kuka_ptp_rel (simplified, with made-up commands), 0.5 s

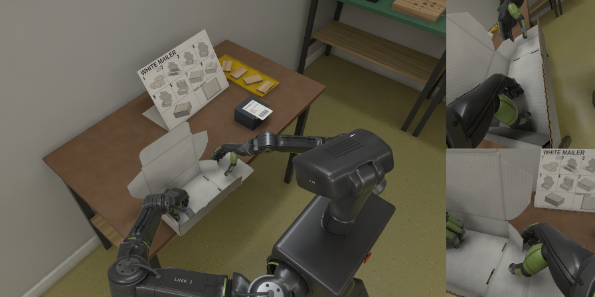R joints 33 51 -44 110 43 -46 66, 517 -154 911, 12 58 -81, 99 -10 7, 61, tips 15 9 125, 21 86 125, 4 84 126, -12 85 122, -28 87 109. L joints 89 35 -112 90 104 -32 -23, 507 73 878, 0 0 -100, -38 92 0, 45, tips 16 -16 125, 21 -77 126, 4 -77 125, -13 -77 121, -27 -79 109. Torso joints 438. Base. Camera -44 455 1984, 44 -49 -76, -75 -66 0

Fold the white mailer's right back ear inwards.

R: PTP_REL {A1 0.99, A2 -17.32, A3 -8.91, A4 8.46, A5 -37.39, A6 -28.90, A7 10.33}
R: GRIP(59.4)
R: SET_index({index_x -0.3, index_y -1.5, index_z 0.0})
L: PTP_REL {A1 0.03, A2 -0.01, A3 -0.03, A4 0.03, A5 -0.04, A6 0.01, A7 0.06}
L: GRIP(43.9)
L: SET_thumb({thumb_x -1.2, thumb_y -0.3, thumb_z -1.1})
